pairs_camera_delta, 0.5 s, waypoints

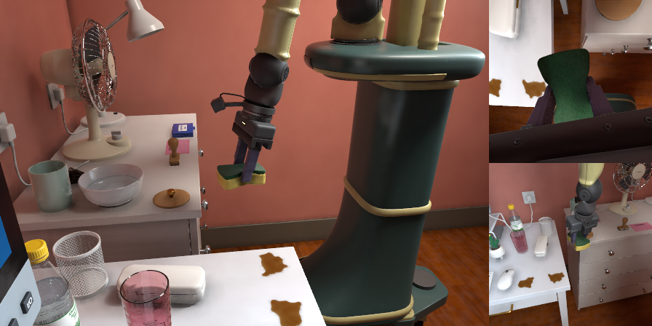R -5 18 818, -24 92 30, -37 -38 85, 43. Camera 1252, -1 -91 -41

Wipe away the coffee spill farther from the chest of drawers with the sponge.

position x=+71 y=+72 z=-73 rotation rx=-0.2 ry=+9.4 rz=+4.6 grip=-3
